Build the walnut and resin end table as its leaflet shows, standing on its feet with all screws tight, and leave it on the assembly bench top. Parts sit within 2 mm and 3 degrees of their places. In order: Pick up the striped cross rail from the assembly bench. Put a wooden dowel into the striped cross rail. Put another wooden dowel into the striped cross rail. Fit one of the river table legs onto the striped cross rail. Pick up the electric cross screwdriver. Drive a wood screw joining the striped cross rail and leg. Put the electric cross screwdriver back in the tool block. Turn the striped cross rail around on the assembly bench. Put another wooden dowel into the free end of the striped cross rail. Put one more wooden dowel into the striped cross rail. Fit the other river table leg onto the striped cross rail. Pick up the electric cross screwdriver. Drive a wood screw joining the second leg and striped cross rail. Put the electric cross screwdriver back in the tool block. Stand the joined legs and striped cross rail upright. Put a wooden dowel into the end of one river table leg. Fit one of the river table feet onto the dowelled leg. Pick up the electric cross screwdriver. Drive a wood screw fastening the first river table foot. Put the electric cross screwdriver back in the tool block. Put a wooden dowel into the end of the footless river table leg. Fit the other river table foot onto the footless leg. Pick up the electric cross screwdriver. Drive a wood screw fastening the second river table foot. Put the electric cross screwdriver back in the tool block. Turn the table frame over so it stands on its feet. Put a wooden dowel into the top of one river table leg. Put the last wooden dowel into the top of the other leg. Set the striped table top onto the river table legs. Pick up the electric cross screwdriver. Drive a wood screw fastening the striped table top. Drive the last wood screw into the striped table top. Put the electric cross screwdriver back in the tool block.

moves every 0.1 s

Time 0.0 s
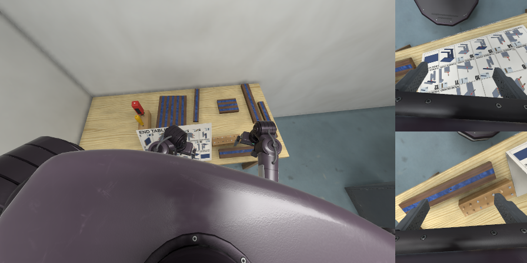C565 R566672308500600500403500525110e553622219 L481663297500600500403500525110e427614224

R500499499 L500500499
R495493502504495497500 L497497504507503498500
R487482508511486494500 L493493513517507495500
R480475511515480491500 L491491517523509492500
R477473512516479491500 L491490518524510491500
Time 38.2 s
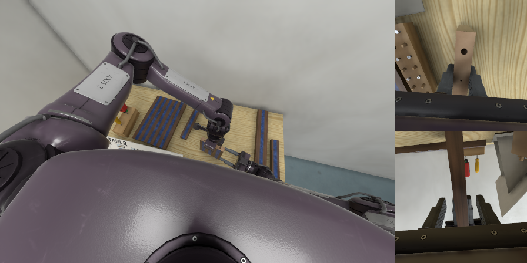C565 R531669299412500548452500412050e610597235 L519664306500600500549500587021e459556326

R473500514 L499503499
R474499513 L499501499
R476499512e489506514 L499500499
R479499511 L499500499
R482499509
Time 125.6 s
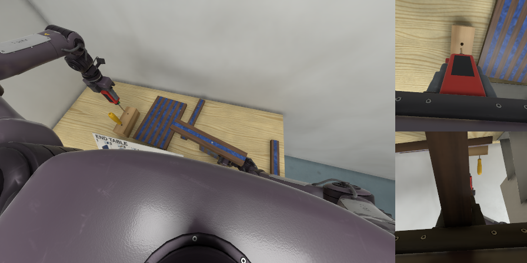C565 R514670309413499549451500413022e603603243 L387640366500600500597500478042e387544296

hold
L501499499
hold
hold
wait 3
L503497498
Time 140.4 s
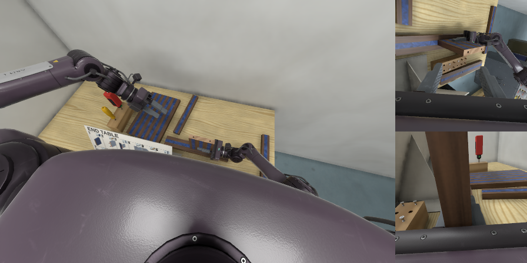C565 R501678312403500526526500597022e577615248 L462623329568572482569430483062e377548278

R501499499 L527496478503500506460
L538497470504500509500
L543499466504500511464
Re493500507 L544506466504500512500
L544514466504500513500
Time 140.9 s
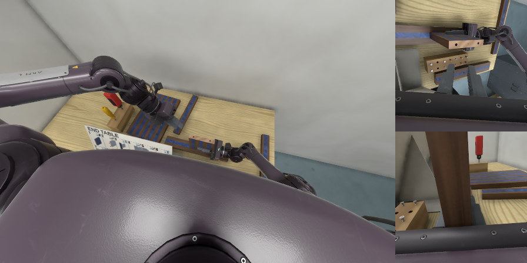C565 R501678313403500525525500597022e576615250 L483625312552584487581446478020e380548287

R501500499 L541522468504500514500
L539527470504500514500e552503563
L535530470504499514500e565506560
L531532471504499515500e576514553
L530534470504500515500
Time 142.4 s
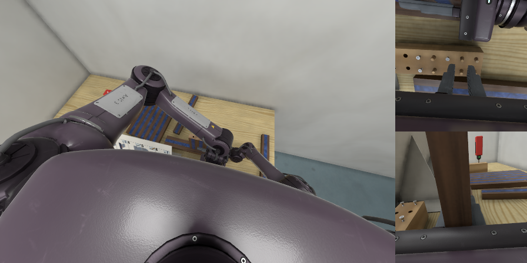C565 R500678313403500526526500597022e574615249 L516673281500600500597500475020e462573321

Le497504499
Re496498507 L499500499
hold
hold
hold
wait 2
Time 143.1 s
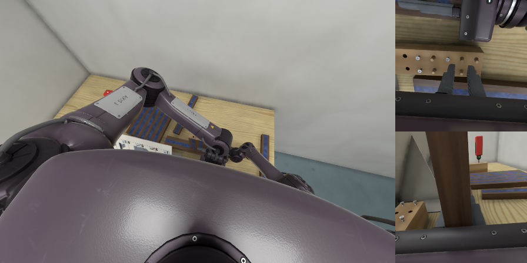C565 R500678313403500526526500597022e573615250 L516674281500600500597500475020e462574321

L499500500
hold
hold
L500505500
L501511501
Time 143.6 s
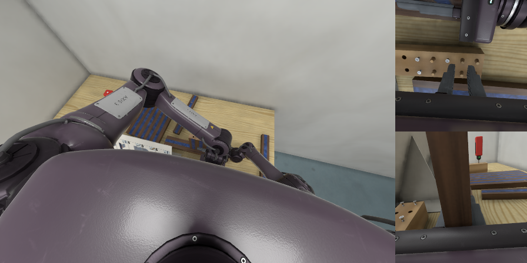C565 R500678313403500526526500597022e573615250 L516676282500600500597500475020e462575321

L501514501
L500515500
L500515499
L499513500
L499510500
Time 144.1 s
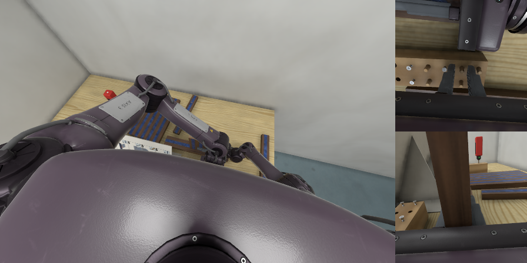C565 R500678313403499526526500597022e573615250 L516684282500600500597500475020e462579319

L499507499
L500503499
hold
hold
L499499499500500500480
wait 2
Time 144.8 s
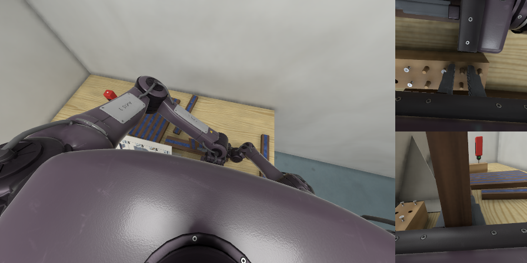C565 R500678313403500526526500597022e573615250 L516685282500600500597500475020e462580318

L500500500
hold
hold
hold
L499499500
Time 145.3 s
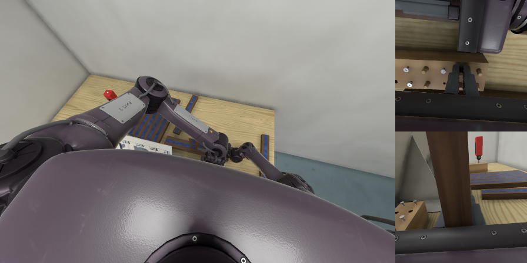C565 R500678313403500526526500597022e573615251 L517685282500600499597500475006e462580318

L499497500
L499495499
L499493499
L500491499
L500491499
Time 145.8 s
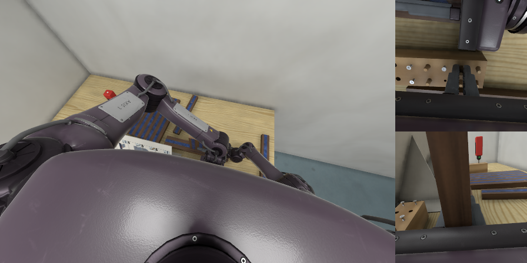C565 R500678313403500526526500597022e573615250 L516682282500600500597500475006e462578319

L499491499
L499492499
L500495499
hold
hold
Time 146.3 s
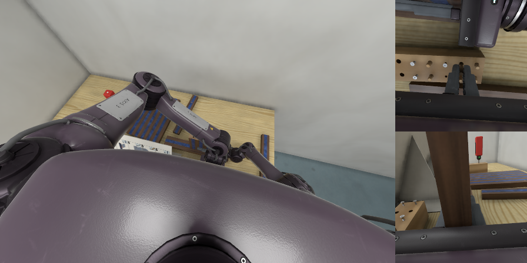C565 R500678313403500526526500597022e573615250 L516679282500600500597500475006e462577320

hold
L499481499
L500461500
L500449506e499467512
L499445514e503446514
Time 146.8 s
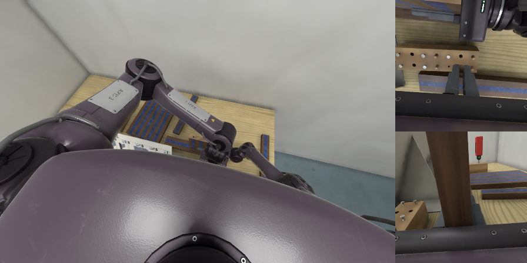C565 R500678313403500525525500597022e573615250 L517662284501600500597499475006e461569323

L498447525e497440512
L497452534e483450509
L498453539e480451504
L498457539e481456501
L499475534
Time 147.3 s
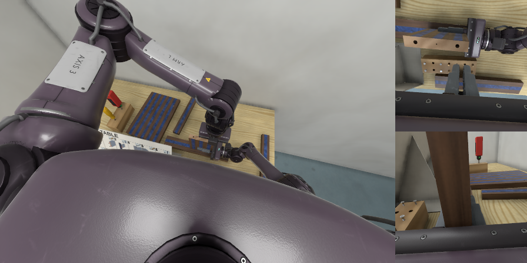C565 R500678313403499525525500597022e574615250 L516637303500600500597500475006e454540327

L499495527
L499509514
L499515503501500500500
L499513499
L499508500
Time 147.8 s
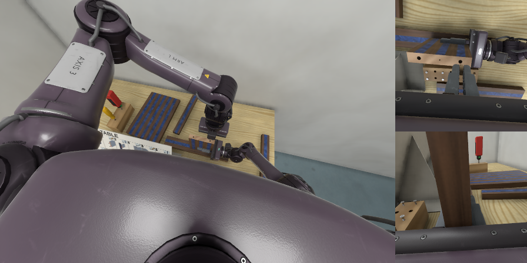C565 R500678313403500526526500597022e574615250 L516642309500600500597500475006e452541327

hold
L500501499
hold
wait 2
L498502498
L498505497
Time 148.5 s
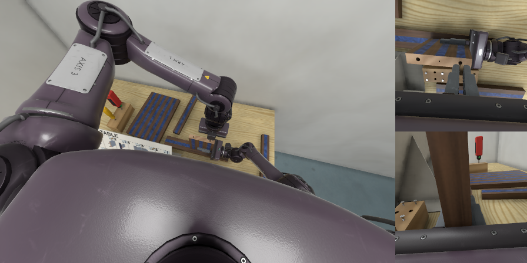C565 R500678313403500525525500597022e573615250 L516643309500600500597500475006e452542327

L498506498
L499505499
L499504499
L499504499
L499504500
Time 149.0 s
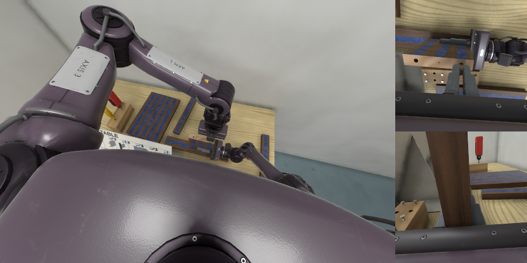C565 R500678313403500525525500597022e574615250 L515646308500600500597500475006e452544327

L500505500
L500504499
L500504498
hold
hold
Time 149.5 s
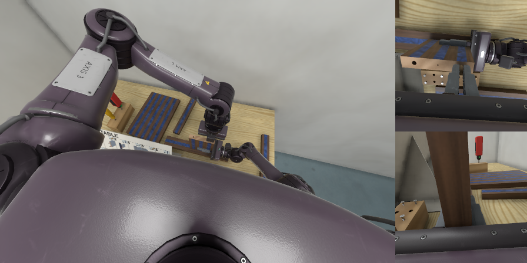C565 R500678313403500525525500597022e574615250 L515648309500600500597500475006e453545327

hold
L499504498
L499506498
L499507499
L499507499
L499505499
L499503499500500500514
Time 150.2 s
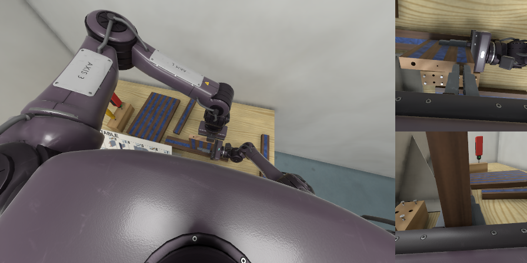C565 R501678313403500525525500597022e574615251 L515648309500600500597500475006e453546327

L499503498500500500508
hold
hold
L500499499
L500492499
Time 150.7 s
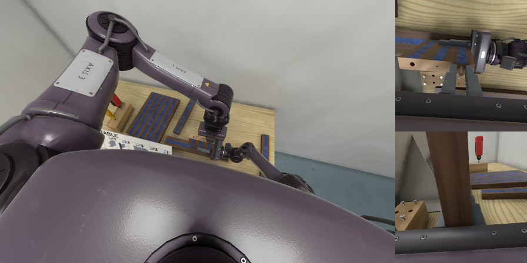C565 R500678313403500525525500597022e574615250 L515649309500600500597500475014e453546327

L500486499
L500487499
L499491500
hold
hold
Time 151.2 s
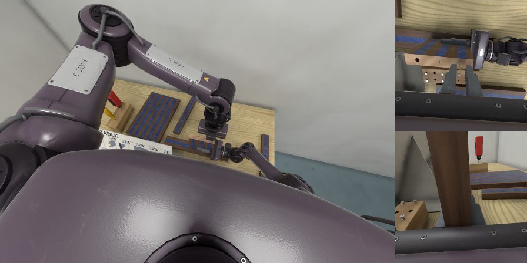C565 R500678313403500525525500597022e574615250 L515644309500600500597500475014e452543327

L500499498500500500486
hold
hold
hold
hold
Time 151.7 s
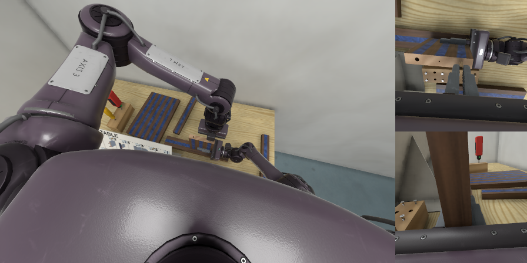C565 R500678312403500525525500597022e573615250 L515644308500600500597500475000e452543327

hold
L499500499
L499504499
L499508499
L500510500
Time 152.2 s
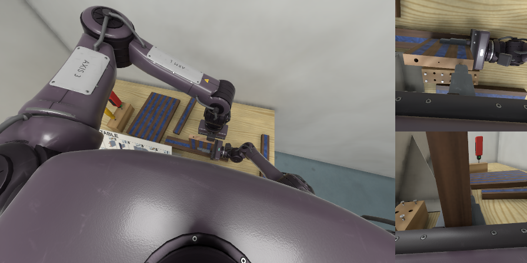C565 R501678313403500525525500597022e574615250 L515645309500600500597500475000e452544327

L500512500
L500515499
L500516499
hold
L500513499
hold
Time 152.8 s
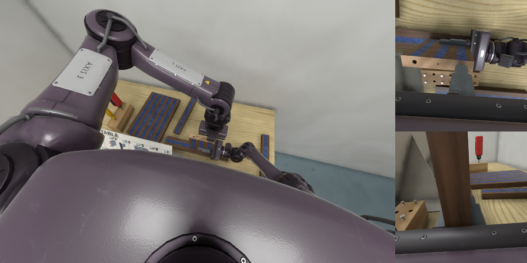C565 R501679313403500525525500597022e574615252 L516647309500600500597500475000e453545328

hold
L500496499e499494500
L498482497500500500520
L492482485
L482496471
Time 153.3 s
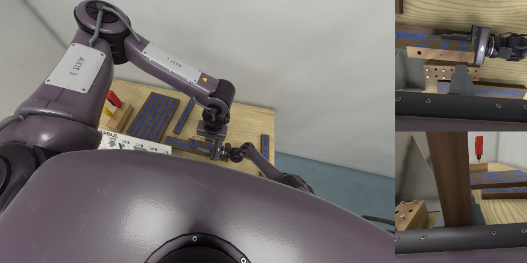C565 R500678313403500525525500597022e573615250 L513642304500600500597500475005e451542327

L478515463
L478528461
L480535463
L483539469
L489541480e506528497
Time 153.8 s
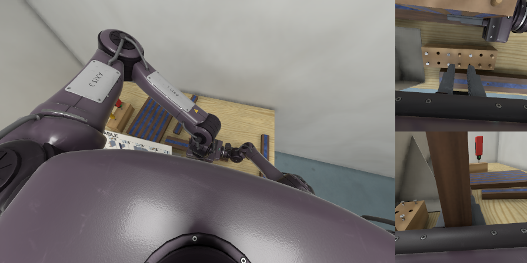C565 R500678313403500525525500597022e574615250 L503660286500600500597500475020e452554327

L495540492e505525496
L498531498e502518497
L499520499e501511498
L500512499
L499507499
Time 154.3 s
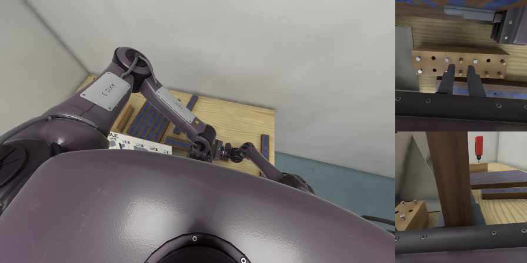C565 R500678313403500525525500597022e574615250 L502673285500600500597500475020e454563325

L499503499
L500501500
hold
hold
hold
L499505498
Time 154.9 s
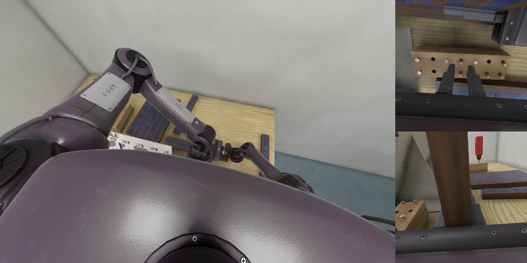C565 R500678313403500525525500597022e574615250 L502674285500600500597500475020e454564325

L499511498
L499515499
L500516499
L500515499
L500513499e496512497
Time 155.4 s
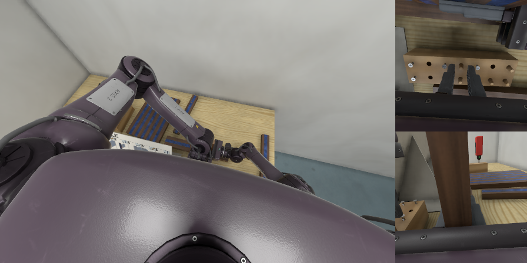C565 R500678313403500525525500597022e574615250 L502681285500600500597500475020e455569324

L499511499e493514496
L499508499e493511497
hold
hold
hold
L500500499500500500480
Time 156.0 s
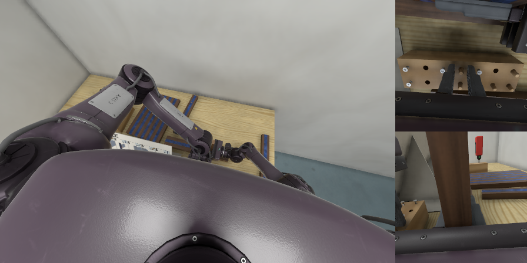C565 R500678313403500525525500597022e574615250 L502685285500600500597500475020e453573322

hold
hold
hold
hold
hold
L499499500
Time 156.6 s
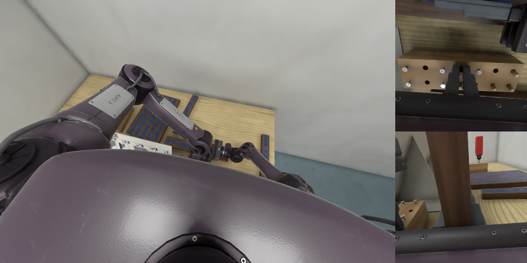C565 R500678313403500525525500597022e574615250 L502685285500600500597500475006e453574322

L499498500
L499496499
L500494499
L500492499
L500491499
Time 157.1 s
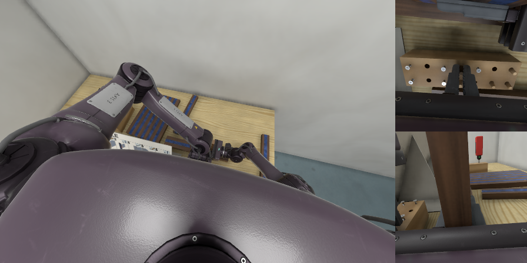C565 R500678312403500525525500597022e574615250 L502683285500600500597500475006e452572323

L500491499
L500491499
L499493499
hold
L500499499
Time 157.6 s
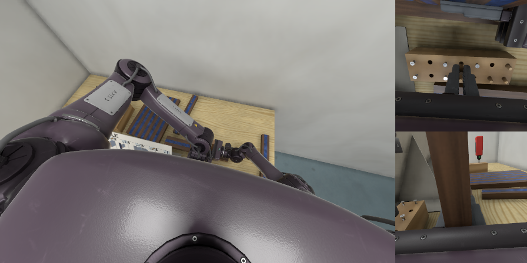C565 R500678312403500525525500597022e574615250 L502679285500600500597500475006e452570323

hold
hold
L499480500
L498460503
L496449512
L495445521
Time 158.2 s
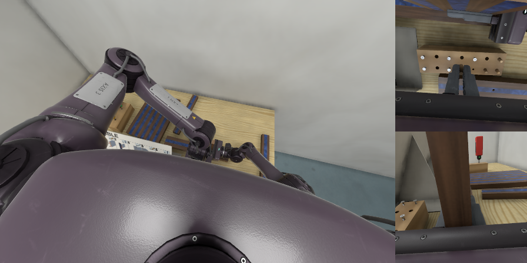C565 R500678313403500525525500597022e573615250 L501665287500600500597500475006e448562326

L493445528e474455506
L491447532
L490450536
L490457538e469464494
L491476537e477475494
